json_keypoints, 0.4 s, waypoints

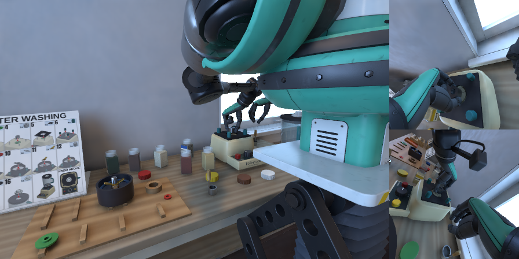R 539 -271 150, 12 24 -96, 42 87 26, 10, tips 15 35 124, 21 59 125, 4 60 125, -12 60 122, -27 62 109. L 521 -116 125, 0 0 -100, -86 -51 0, 13, tips 15 -28 124, 15 -67 125, 7 -45 62, -10 -42 56, -22 -42 51. Base. Camera -214 372 343, 90 -36 -24, -38 -92 -3
{"right": {"points": [525.4, -299.4, 265.9, 533.2, -283.9, 146.2, 545.7, -258.2, 154.0], "thumb": [15.2, 34.7, 124.4], "index": [20.8, 59.0, 125.3], "middle": [3.8, 59.6, 125.3], "ring": [-12.3, 59.8, 122.0], "little": [-27.2, 61.6, 109.2]}, "left": {"points": [521.9, -116.0, 244.8, 507.3, -123.9, 124.8, 535.5, -107.3, 124.7], "thumb": [15.2, -28.5, 124.5], "index": [15.1, -67.2, 125.2], "middle": [6.7, -45.3, 62.5], "ring": [-9.7, -42.5, 56.0], "little": [-21.7, -41.8, 51.3]}, "base": [0.0, 0.0, 0.000]}

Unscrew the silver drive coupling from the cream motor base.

{"right": {"points": [525.4, -299.3, 265.9, 533.1, -283.8, 146.3, 545.7, -258.0, 154.1], "thumb": [15.1, 34.7, 124.5], "index": [20.8, 59.1, 125.0], "middle": [3.8, 59.4, 125.0], "ring": [-12.4, 59.8, 122.1], "little": [-27.3, 61.5, 109.2]}, "left": {"points": [521.3, -116.3, 246.4, 512.1, -120.9, 126.4, 529.4, -110.8, 126.3], "thumb": [16.2, -38.3, 122.1], "index": [16.3, -58.5, 123.2], "middle": [6.7, -44.5, 63.1], "ring": [-9.8, -42.6, 55.7], "little": [-21.1, -40.9, 52.1]}}
